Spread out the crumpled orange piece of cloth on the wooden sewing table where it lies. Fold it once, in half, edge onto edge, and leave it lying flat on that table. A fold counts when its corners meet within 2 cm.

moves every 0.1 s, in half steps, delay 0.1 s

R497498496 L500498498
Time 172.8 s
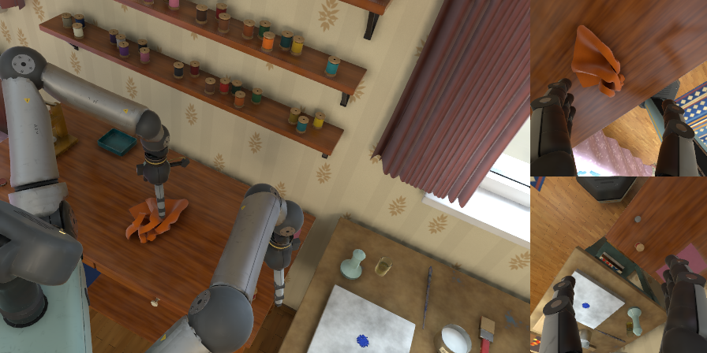C546 R544740393500600500466500594126t500425645i523574647m500574647r477574647e511659323 L459759463499600500535500406126t500576645i523426647m500426647r477426647e392652452

Li500498499r500498499
L497498496i500490495r500490495
L497498496i500486493r500486493
Li500480489r500480489
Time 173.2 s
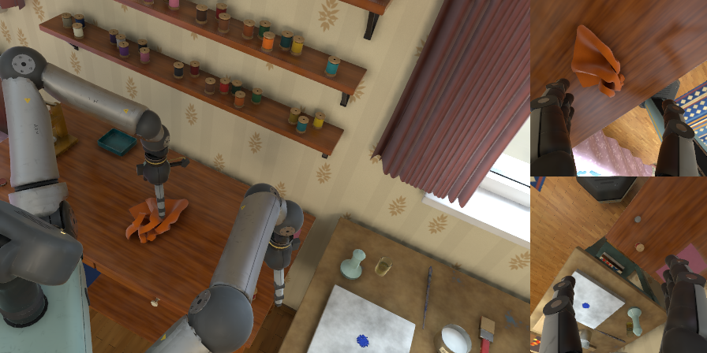C546 R544740393500600500466500594126t500425645i523574647m500574647r477574647e511659323 L459759463499600500535500406126t500576645i523421644m500426647r477421644e392652452

Li500484491r500484491
Li500487491r500487491
Li500491492r500491492
hold
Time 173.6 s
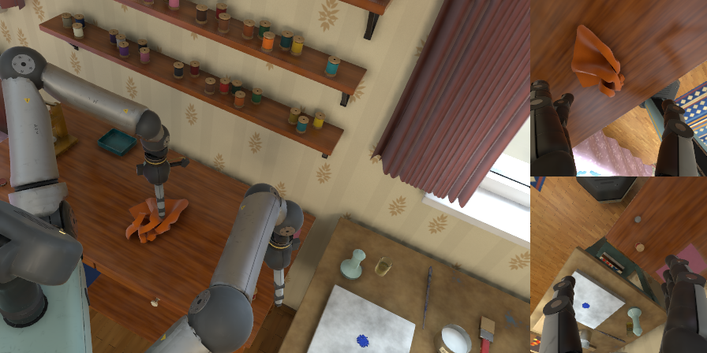C546 R544740393500600500466500594126t500425645i523574647m500574647r477574647e511659323 L459759463499600500535500406126t500576645i523403634m500426647r477403634e392652452

hold
Ri500503499r500503499
Ri500511495r500511495 Li500499500r500499500
Ri500517491r500517491
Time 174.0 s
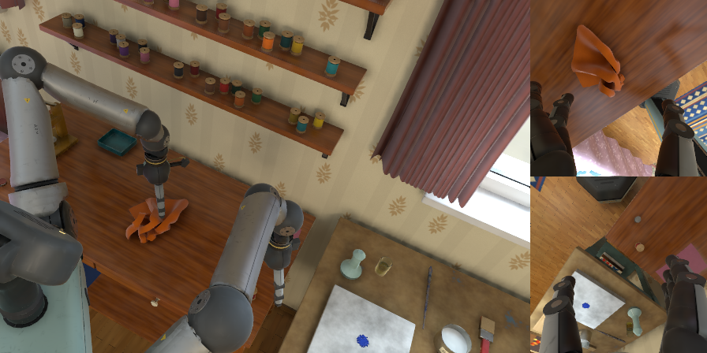C546 R544740393500600500466500594126t500425645i523575646m500574647r477575646e511659323 L459759463499600500535500406126t500576645i523398629m500426647r477398629e392652452

Ri500520489r500520489
hold
Ri500513491r500513491
hold
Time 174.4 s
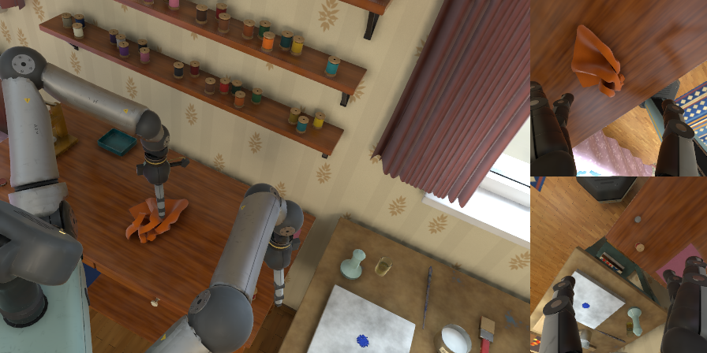C546 R544740393500600500466500594126t500424645i523596635m500574647r477596635e511659323 L459759463499600500535500406126t500576645i523397629m500426647r477397629e392652452

hold
Ri500504496r500504496 L498498498
L492506503500492500500t500496500m500504500
Ri500504497r500504497 L486516511500482500500t500493500m500508500
L479528518502474500500t500490500m500510500
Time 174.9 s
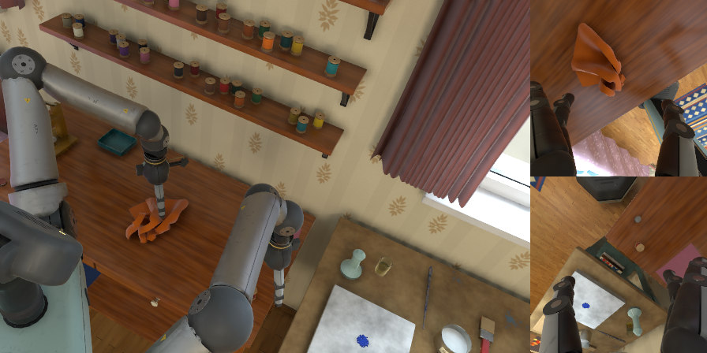C546 R544740393500600500466500594126t500424645i523599632m500574647r477599632e511659323 L458760464499600500539500408126t500574645i523398629m500428647r477398629e392652452

L474536523502466500500t500489500m500510500
Ri500501499r500501499 L470540524500464500500t500490500m500510500
L470540526500464500500t500492500m500511500
L472540525502462500500t500494500m500511500
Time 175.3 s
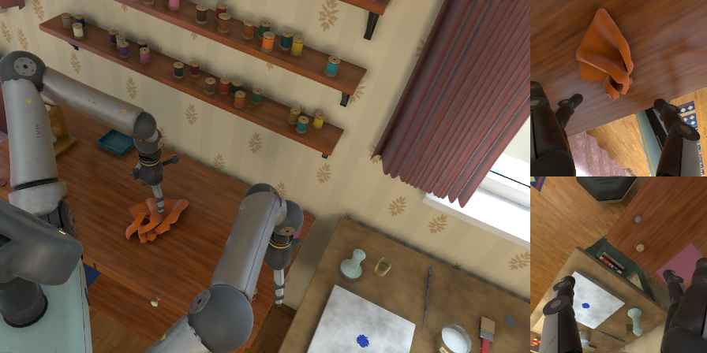C546 R544740393500600500466500594126t500424645i523603629m500574647r477603629e511659323 L453768470499600499560500420103t500562646i523398629m500441647r477398629e389657455

L472540525502462500500t500495500m500511500
L472538523502464500500t500494499m500511500
L470540524502464500500t500493499m500511500
L470540526500464500500t500492499m500512500
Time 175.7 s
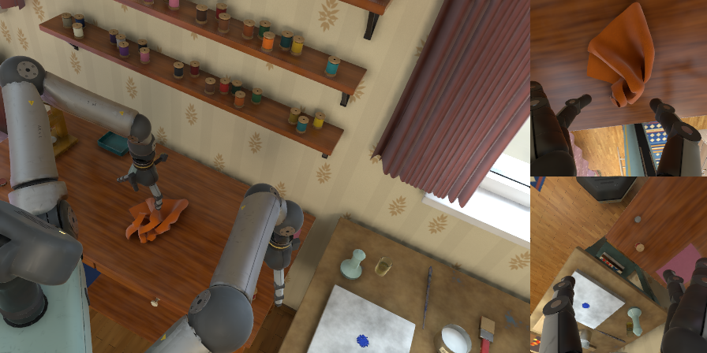C546 R544740393500600500466500594126t500424645i523602629m500574647r477602629e511659323 L447778476500600500580500441084t500556646i523398629m500454647r477398629e387663459

L470538526500462498500t500491500m500511500
L470538526502462498500t500491500m500505500
L470538524502464500500t500491500m500504500
L472540523502464500500t500491500
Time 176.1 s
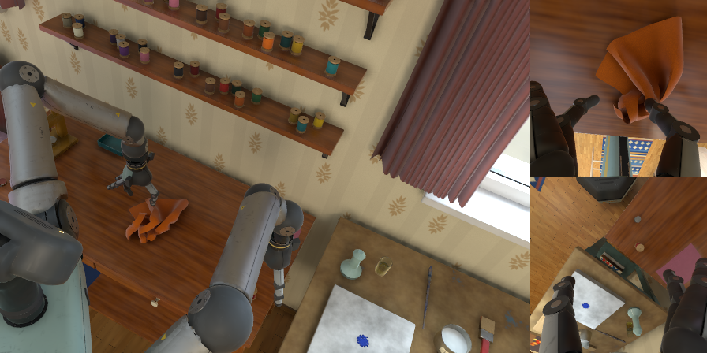C546 R544740393500600500466500594126t500424645i523602629m500574647r477602629e511659323 L440787482500600500594499466065t500547645i523398629m500464647r477398629e384668461

L472538523500464500500t500491500
L477528520500472500500t500498500m500505499
L482520513502480500500t500491498i500502502m500517496r500502502
L491510506502490500500t500498500i500500499m500500499r500500499
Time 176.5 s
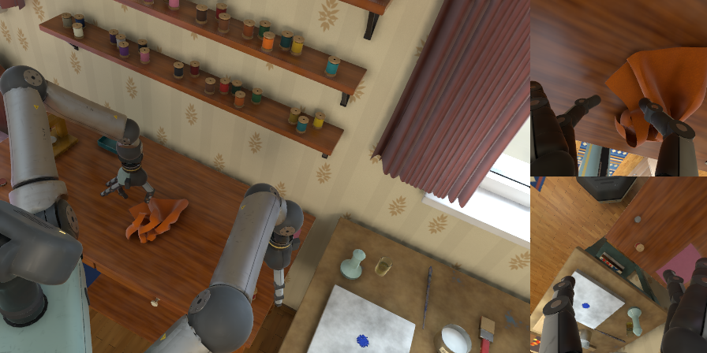C546 R544740393500600500466500594126t500424645i523602629m500574647r477602629e511659323 L435795487500600500599500489054t500539645i523398629m500467646r477398629e383672463

Lt500496500m500501500
Lt500499501m500491502
Lt500499500i500496496r500496496
Li500496496r500496496
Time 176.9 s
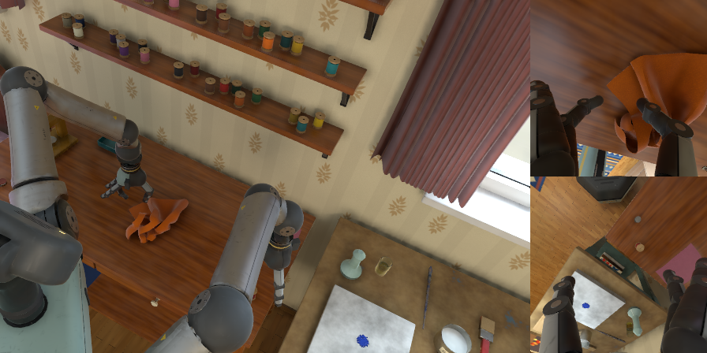C546 R544740393500600500466500594126t500424645i523602629m500574647r477602629e511659323 L435796487501600500600500492049t500536645i523401633m500469646r477401633e383673463

Li500496496r500496496
L497496496
L497496494
hold
Li500496496r500496496
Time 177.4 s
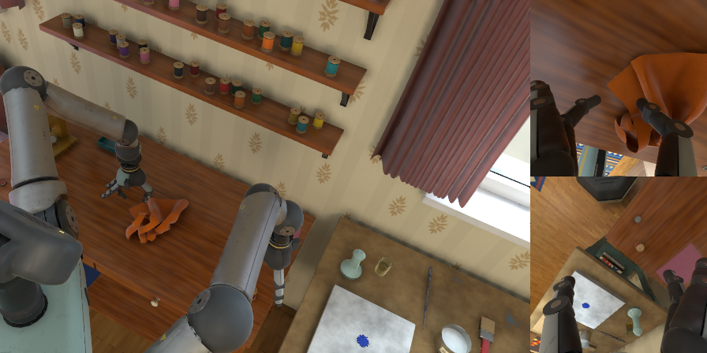C546 R544740393500600500466500594126t500424645i523602629m500574647r477602629e511659323 L435796487500600500600500492051t500535645i523401633m500466647r477402633e383673463

hold
hold
L500506498
L501516496i500496496r500496496
L503528493500498500500
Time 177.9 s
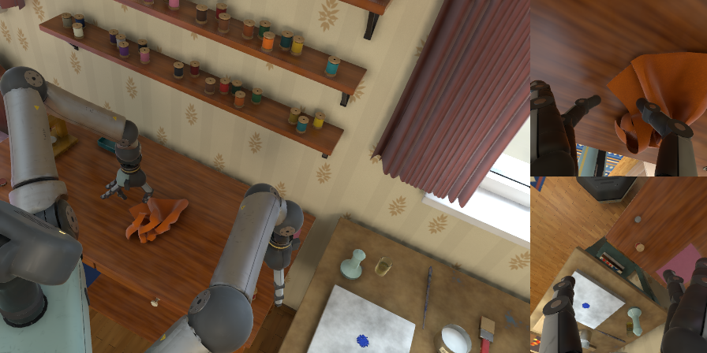C546 R544740393500600500466500594126t500424645i523602629m500574647r477602629e511659323 L435797487500600500600500492051t500535645i523402633m500466647r477402633e383673463

L503536495
L503538495
L505536493500500502500i500496496r500496496
L503530493
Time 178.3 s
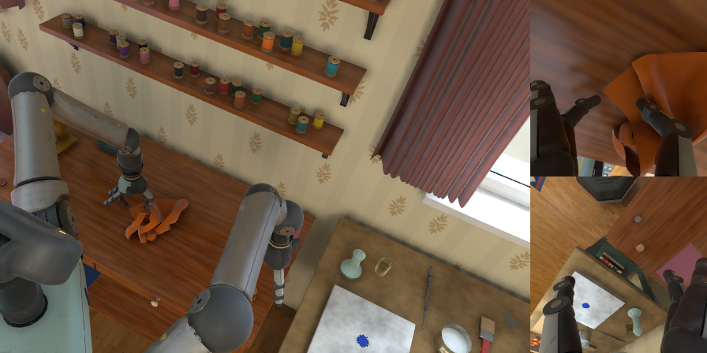C546 R544740393500600500466500594126t500424645i523602629m500574647r477602629e511659323 L436805486500600500600500493051t500535645i523402633m500466647r477402633e384679467

L501520496r500494494
L499510496
Li500496496
Lr500496496
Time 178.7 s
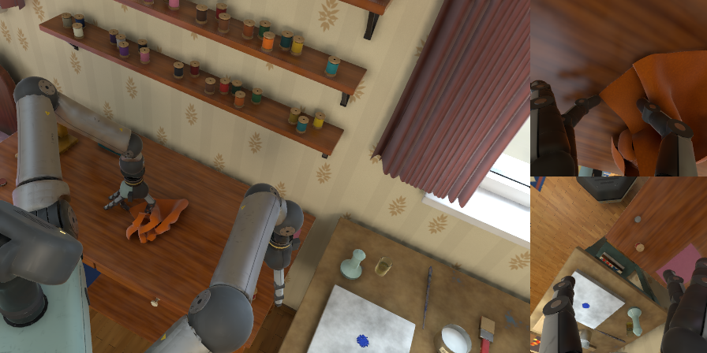C546 R544740393500600500466500594126t500424645i523602629m500574647r477602629e511659323 L436809486499600500600501493051t500535645i523402633m500466647r477401632e386683469

hold
Lr500496496
L500502498i500496496r500496496
L500506498r500496496
L500510498
L500498498
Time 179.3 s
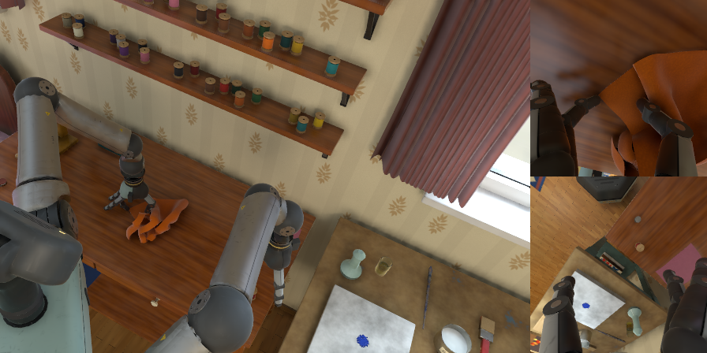C546 R544740393500600500466500594126t500424645i523602629m500574647r477602629e511659323 L436810486499600500600501493051t500535645i523403634m500466646r477401633e386684469

hold
Li500496497r500496496
hold
hold
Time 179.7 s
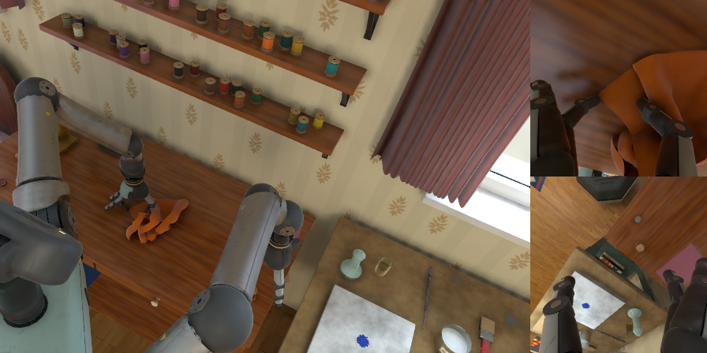C546 R544740393500600500466500594126t500424645i523602629m500574647r477602629e511660323 L436810486499600500600501493051t500535645i523403634m500466646r477402633e386684469

Li500496496
Lt500497500m500503500
Lt500496500m500505500
Lt500496500
Lt500495500m500505500
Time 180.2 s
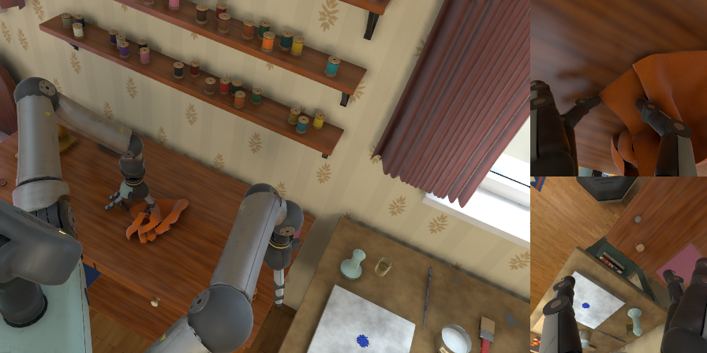C546 R544740393500600500466500594126t500424645i523602629m500574647r477602629e511659323 L436810486499600500600501493048t500533645i523402633m500468646r477402633e386684469

Lm500505500
Lt500495500m500505500
L500502498t500495500m500505500
Lm500505500
Lt500495500
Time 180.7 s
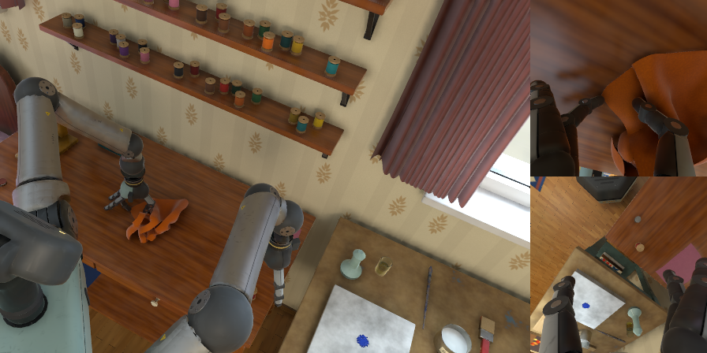C546 R544740393500600500466500594126t500424645i523602629m500574647r477602629e511659323 L436810486499600500600501493038t500528645i523402633m500472646r477402633e386684469

Lm500505500
Lt500496500m500505500
Lt500495500m500505500
Lm500505500
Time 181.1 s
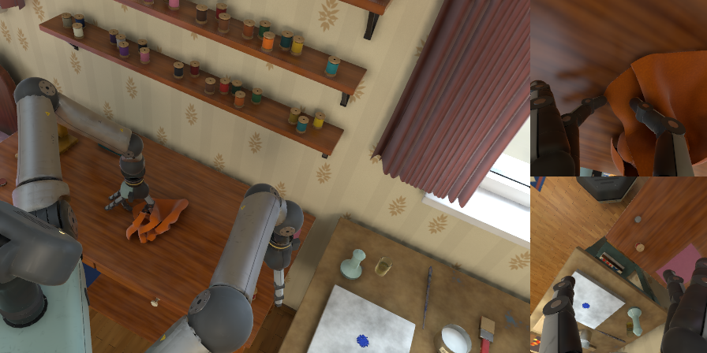C546 R544740393500600500466500594126t500424645i523602629m500574647r477602629e511659323 L437810486500600500600500493031t500525645i523402633m500476646r477402633e386684469

Lt500495500m500505500
Lt500495500m500505500
Lt500495500m500505500
Lt500495500m500505500
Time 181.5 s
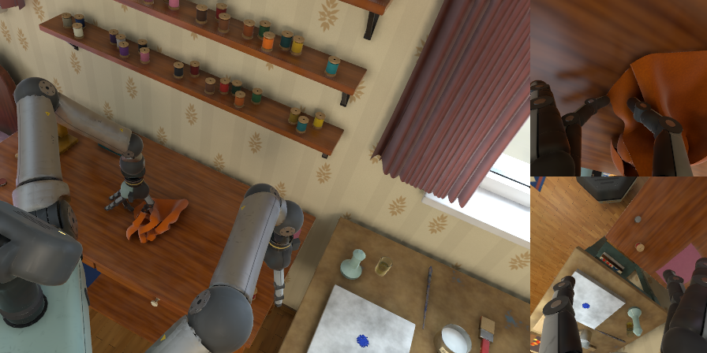C546 R544740393500600500466500594126t500424645i523602629m500574647r477602629e511659323 L437810486500600500600500492023t500521645i523402633m500480647r477402633e386684469

Lt500495500m500505500
Lt500495500m500505500
L495504497t500495500m500505500
Lt500495500m500505500
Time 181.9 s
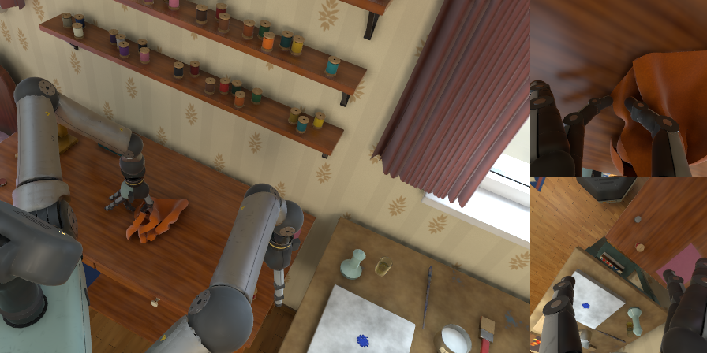C546 R544740393500600500466500594126t500424645i523602629m500574647r477602629e511659323 L437810486500600500600500492014t500517645i523402633m500485647r477402633e386684469

L495502497t500495500m500505500
Lt500495500m500506500
Lt500494500m500506500
Lm500506500
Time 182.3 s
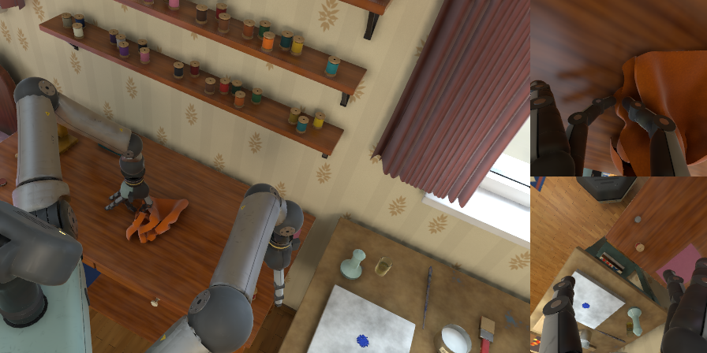C546 R544740393500600500466500594126t500424645i523602629m500574647r477602629e511659323 L437809486500600500600500493005t500513645i523402633m500490647r477402633e386684469

L495504497t500494500m500506500
Lt500494499m500507499
Lt500493499m500507499
L497504496t500496498m500504498
Lt500492496i500497497m500511495r500496497
L497504496t500488495i500500499m500517492r500499500
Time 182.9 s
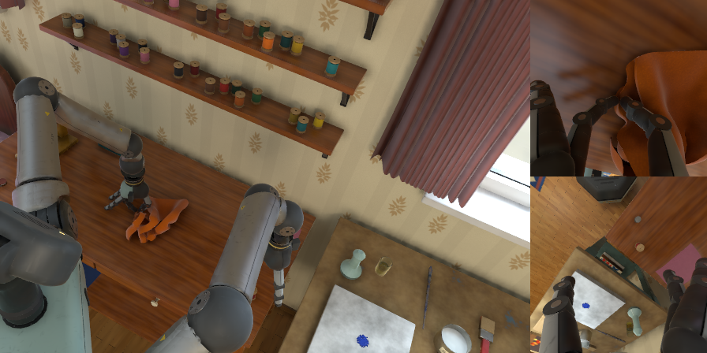C546 R544740393500600500466500594126t500424645i523602629m500574647r477602629e511659323 L437809486500600500600500493001t500511646i523402633m500493648r477402633e386684469

L495502497t500485494i500503503m500521490r500503503
Li500505504r500507506
Li500505503m500520490r500508506
Li500504503r500506505
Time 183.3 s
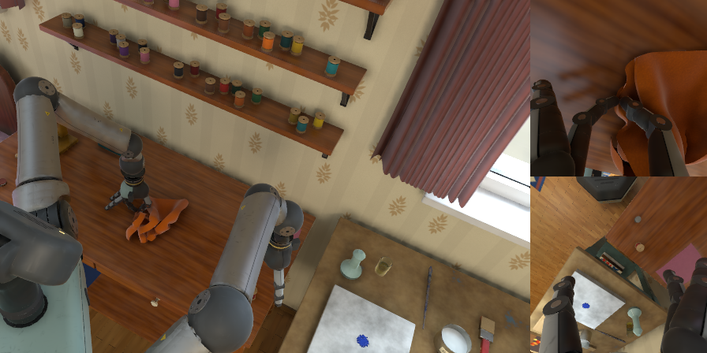C546 R544740393500600500466500594126t500424645i523602629m500574647r477602629e511659323 L437809486500600500600500493000t500511646i523405636m500494648r477404635e386684469

Li500503502r500504503
Li500505503
R497500496502498500500t500503500m500497500 L497496496i500503502r500501501
R495500497506496497500t500507500m500493500 L497488496i500503502
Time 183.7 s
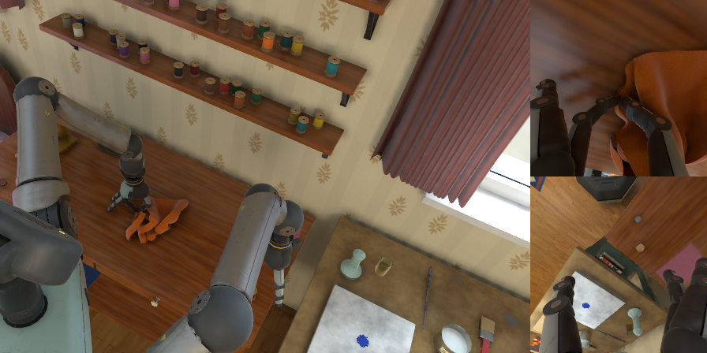C546 R544740393500600500466500594126t500424645i523602629m500574647r477602629e511659323 L437809486500600500600500493000t500511646i523410640m500493648r477410639e386684469

R491500495510494496500t500510500m500490500 L500472498i500503502
R489502494513490494500t500511500m500490500 L499456496i500502501
R487504494519486491500t500510499m500490499 L501442496499498496500
R485504495523484490500t500508500m500489500 L505432495494496491500
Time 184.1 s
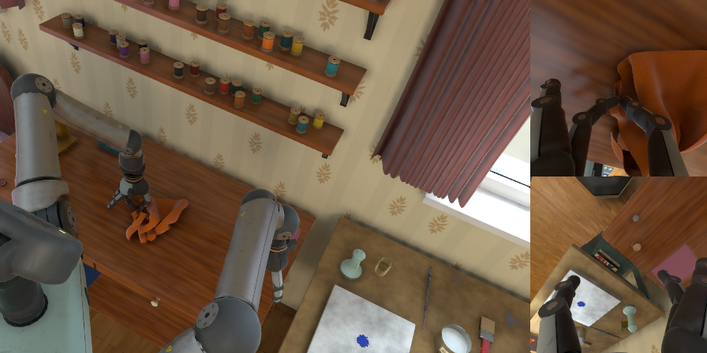C546 R542740393503600506462496592112t500434645i523602629m500564647r477602629e515659316 L436804486500600500600500493000t500511646i523414642m500493648r477411640e385679467

R481504495525482490500t500506500m500489500 L509428494492496487500i500502501
R479506496527480489500t500506500m500489500 L515426493489494484500
R479508498529480489500t500506500m500489500 L517426493486492480500
R481508497528478487500t500507500m500489500 L517424493484492480500i500502501
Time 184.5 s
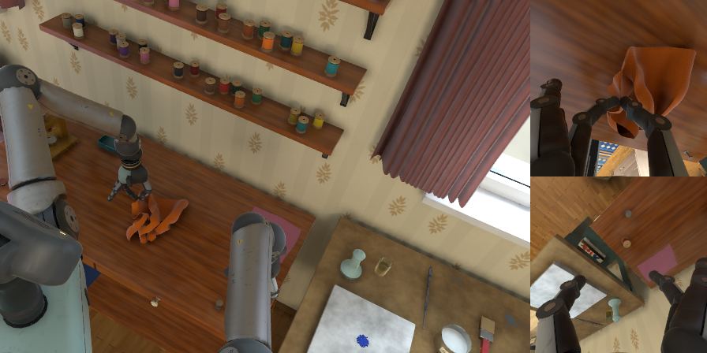C546 R539742393510596525449484584091t500442646i523602629m500551647r477602629e522659301 L439789485509599495600491497000t500511646i523416642m500493648r477411640e380670460

R481506495528478487500t500508500m500488500 L520424488483490483500
R481508495529480489500t500509500m500488500 L524420486480490487500i500502501
R481508495529480489500t500509500m500489500 L526416483476490490500
R481508497529480489500t500509499m500495500e517526446 L529414481473488495500
